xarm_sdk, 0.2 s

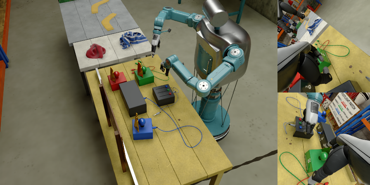R 448 -205 1032, 0 0 -100, 71 71 0, 72, tips 15 -12 123, 15 105 124, 6 44 74. L 450 -30 949, 9 0 -100, -5 100 0, 11, tips 17 -28 107, 17 -66 108, 6 -44 74. Base. Camera 1022 1237 2159, -19 -68 -71, -94 33 -6
right.set_servo_cartesian([448.4, -204.6, 1032.3, -179.9, -0.3, 135.0])
right.set_gripper_position(633)
right.move_thumb(15.2, -11.9, 123.1)
right.move_index(15.2, 105.5, 123.7)
right.move_middle(6.4, 43.8, 74.1)
left.set_servo_cartesian([450.2, -30.3, 949.1, -180.0, 5.1, -177.1])
left.set_gripper_position(99)
left.move_thumb(17.3, -28.5, 106.5)
left.move_index(17.4, -65.5, 107.8)
left.move_middle(5.8, -43.8, 74.2)
base.move(0.0, 0.0, 0.0)

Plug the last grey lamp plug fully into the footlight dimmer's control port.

right.set_servo_cartesian([448.6, -204.4, 1032.3, -179.9, -0.3, 135.0])
right.set_gripper_position(637)
right.move_thumb(15.0, -11.7, 123.4)
right.move_index(15.1, 105.6, 124.1)
right.move_middle(6.4, 44.1, 74.1)
left.set_servo_cartesian([450.4, -30.3, 949.1, -179.9, 5.1, -177.1])
left.set_gripper_position(97)
left.move_thumb(17.1, -29.2, 106.1)
left.move_index(17.3, -65.0, 107.7)
left.move_middle(5.7, -43.9, 74.5)
base.move(6.1, 7.0, 0.3)
